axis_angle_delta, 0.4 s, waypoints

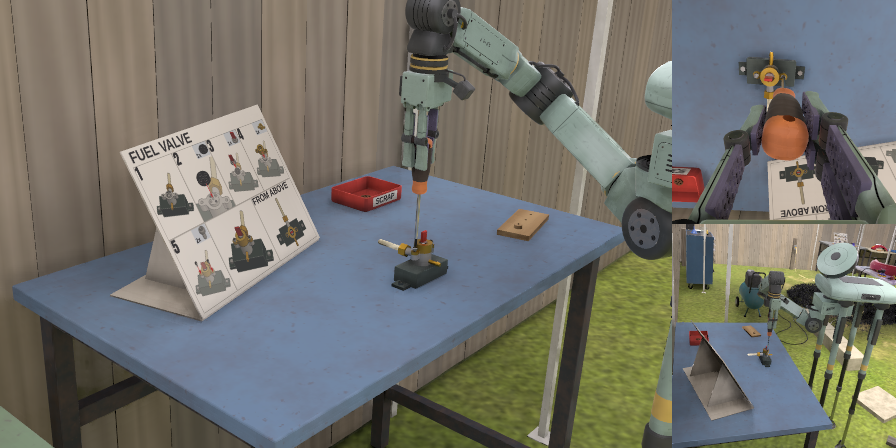R 553 272 242, 0 0 -100, -20 98 0, 32. Base. Camera -384 1311 631, 70 -63 -35, -66 -75 3

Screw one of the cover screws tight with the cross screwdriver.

position: 0.0 0.0 -0.2; rotation: 0.00 0.00 1.00 14.8; gripper: 0.0
base: 0.0 0.0 0.0
